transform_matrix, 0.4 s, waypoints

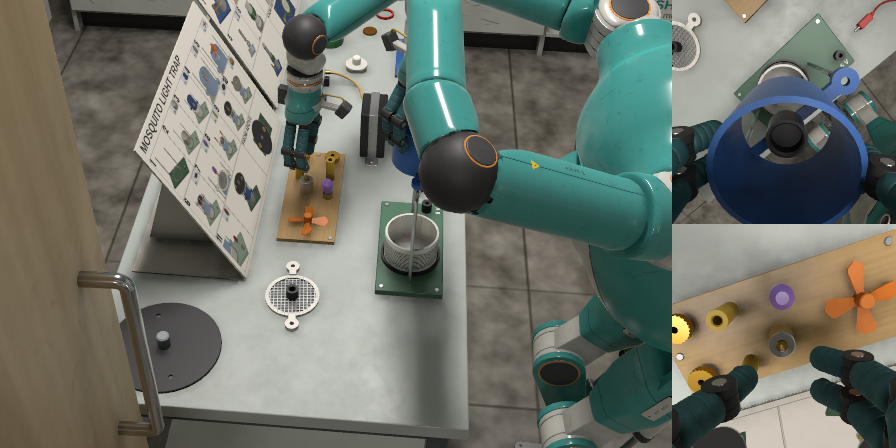R 595 -125 90, 2 5 -100, 26 97 5, 33, tips 0 -26 146, 12 24 146, -12 24 146. L 402 25 282, 0 0 -100, -71 -71 0, 80, tips 0 52 146, 12 -45 147, -12 -46 147. Base. Camera 444 1130 1140, 5 -72 -69, -100 -8 1
right matrix: -0.966 0.256 0.016 0.595 0.257 0.965 0.047 -0.125 -0.004 0.049 -0.999 0.090; gripper: 0.033; thumb: 0.000 -0.026 0.146; index: 0.012 0.024 0.146; middle: -0.012 0.024 0.146
left matrix: 0.706 -0.708 0.001 0.402 -0.708 -0.706 -0.004 0.025 0.003 0.002 -1.000 0.282; gripper: 0.080; thumb: 0.000 0.052 0.146; index: 0.012 -0.045 0.147; middle: -0.012 -0.046 0.147
base: 0.000 0.000 0.000

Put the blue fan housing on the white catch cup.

right thumb: 0.000 -0.026 0.145; index: 0.012 0.025 0.146; middle: -0.012 0.025 0.146
left matrix: 0.708 -0.707 0.000 0.404 -0.707 -0.708 0.000 0.025 0.000 0.000 -1.000 0.270; gripper: 0.066; thumb: 0.000 0.037 0.145; index: 0.012 -0.032 0.146; middle: -0.012 -0.033 0.145
